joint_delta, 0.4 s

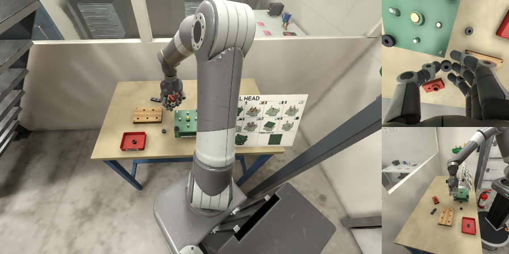R joints 42 27 28 107 -30 58 -91, 551 -165 154, 1 2 -100, 37 93 2, 24, tips 0 -22 175, 30 19 177, 0 25 179, -30 17 177. Torso joints 817. Base. Head -36 55. Camera -1 114 796, 46 -34 -82, -59 -81 0

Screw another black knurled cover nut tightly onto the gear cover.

R595504605511438541074486t500504499i500501500m500494498r500500500 T499 B500500500
